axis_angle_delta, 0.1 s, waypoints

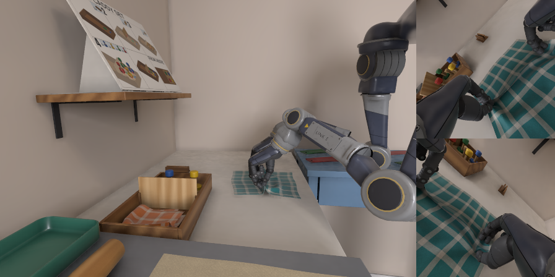R 439 -294 816, 3 1 -100, 99 14 3, 20, tips 15 23 125, 24 58 126, 6 58 125, -10 40 67, -22 39 60. L 440 -99 829, 0 0 -100, -98 21 0, 0, tips 16 -42 124, 23 -47 125, 8 -49 126, -10 -43 56, -22 -42 51. Base. Camera 444 668 1114, 21 -96 -17, -98 -21 -3

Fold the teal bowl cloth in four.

right position: 0.1 0.0 -0.3; rotation: 0.05 -1.00 -0.04 0.3; gripper: 0.9; thumb: 0.0 0.7 0.0; index: 0.0 -0.6 0.0; middle: 0.0 -0.5 0.0; ring: 0.0 0.0 0.0; little: 0.0 0.0 0.0
left position: 0.1 0.0 0.0; thumb: 0.1 -1.7 -0.7; index: -0.3 1.0 -0.4; middle: -0.2 1.0 -0.6; ring: 0.0 0.0 0.0; little: 0.1 0.2 0.1
base: 0.1 0.0 0.0
